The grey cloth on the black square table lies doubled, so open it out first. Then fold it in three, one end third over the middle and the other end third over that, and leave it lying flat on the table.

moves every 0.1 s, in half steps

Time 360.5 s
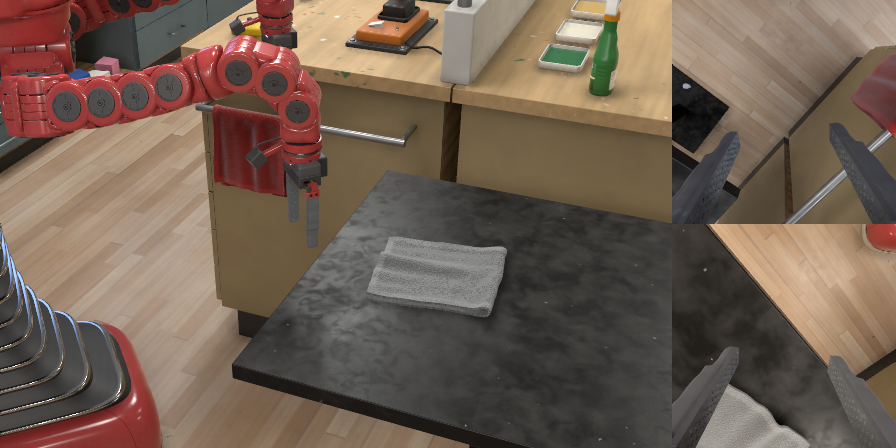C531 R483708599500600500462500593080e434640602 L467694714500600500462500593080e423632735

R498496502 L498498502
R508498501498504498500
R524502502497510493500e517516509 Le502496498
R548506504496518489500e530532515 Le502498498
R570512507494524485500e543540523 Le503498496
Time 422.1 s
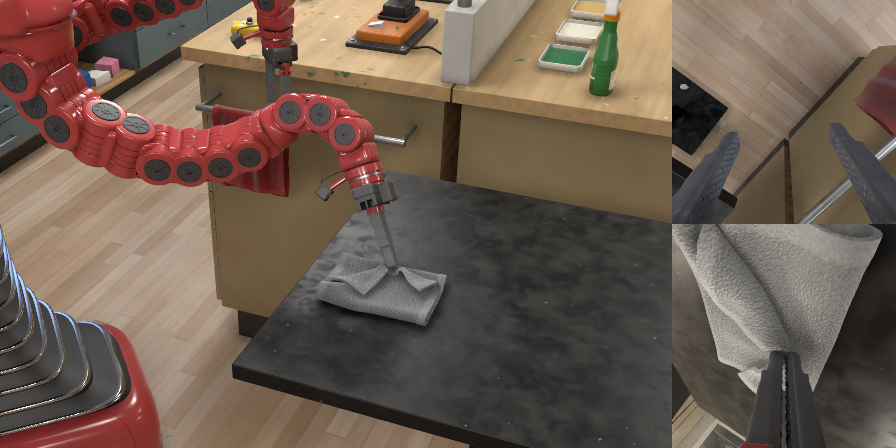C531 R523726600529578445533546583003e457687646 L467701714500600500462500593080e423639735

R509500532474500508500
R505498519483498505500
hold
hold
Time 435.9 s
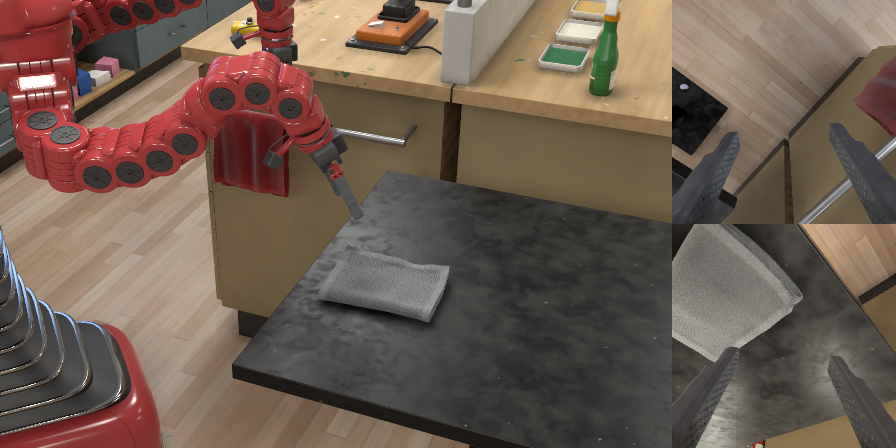C531 R503703614538591514466500594080e435663611 L467701714500600500462500593080e423639735

R497550516492500521500
R499562518490500525500e535492510
R499574520489500531500e542476505
R496584522489500533500e543462507 Le502500498
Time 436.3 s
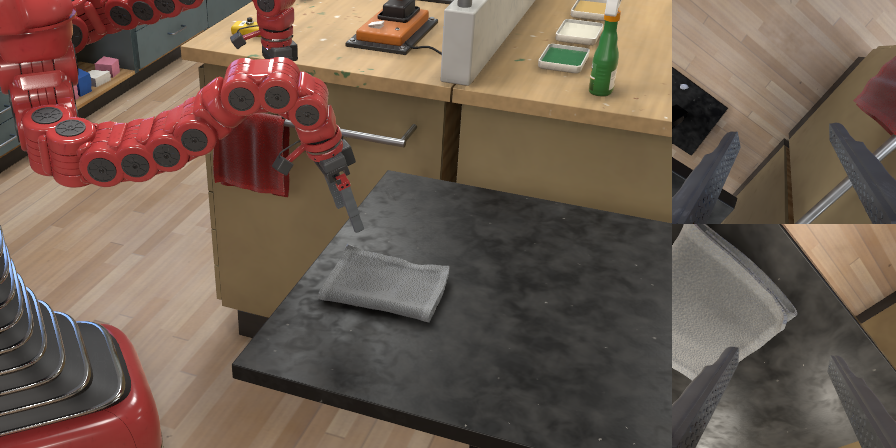C531 R504712616526596510466500594080e439663613 L467701714500600500462500593080e423639735

R494580527490500527500e538470516 Le500500498
R486574534493502519500e525488522
R480554545e505512531 Le500492498
R479534553497500504500e497536540
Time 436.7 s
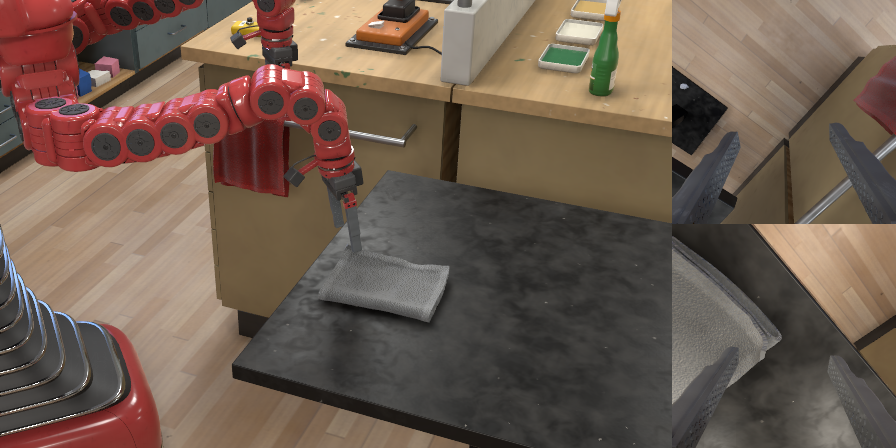C531 R503724621514599505466500594080e444660615 L467701714500600500462500593080e423638735

R480524547e498566552
R486520538e502582565
R488522524e504576559
R490522513e505556545
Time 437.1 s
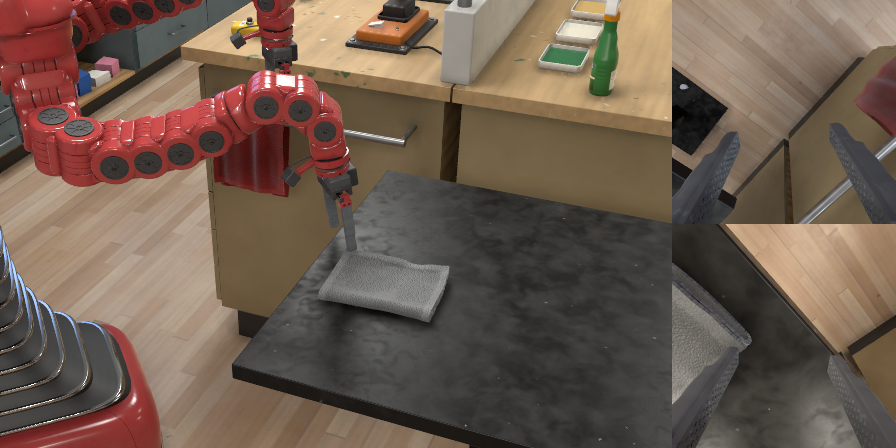C531 R501728628514599505465500594080e443670624 L467701715500600500462500593080e423639735

R489518506500502502500e503534529
hold
hold
hold
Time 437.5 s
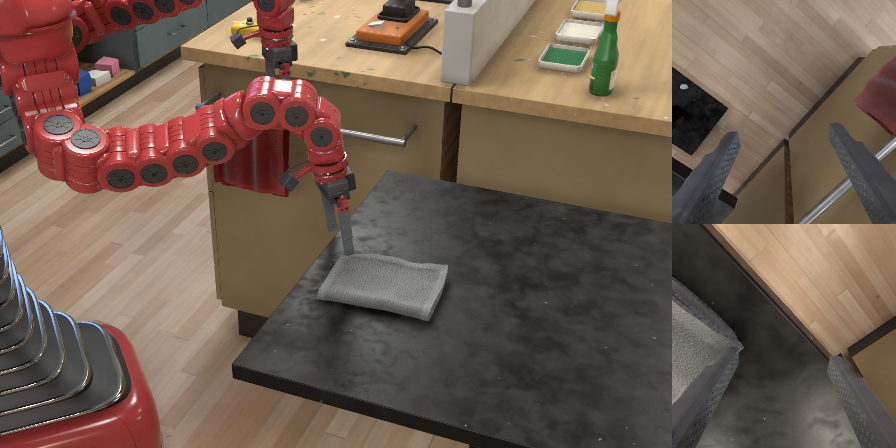C531 R500731628513599505466500594080e443674627 L467701714500600500462500593080e423639735

R498490502
R498476500
R498454498e507466483
R501434492e511444467
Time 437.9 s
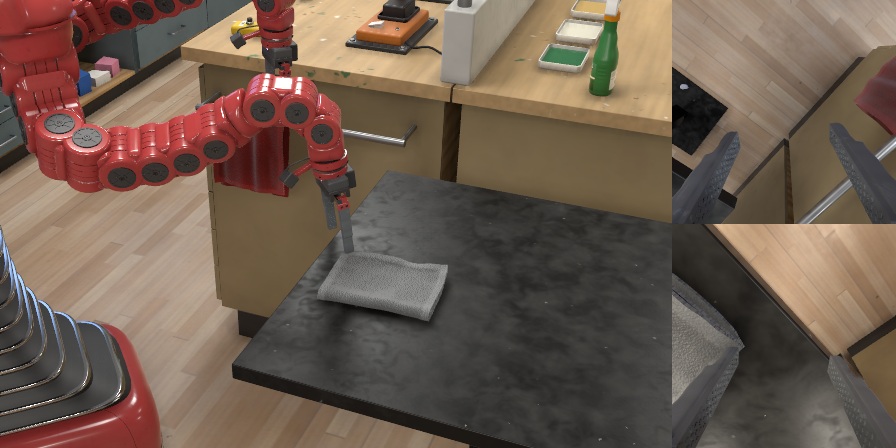C531 R500728628513599505466500594080e443673627 L467701714500600500462500593080e423639735

R507412481e514418452
R516400466e520396440
R519394457e518382438
R521396457e518378450 Le502500498
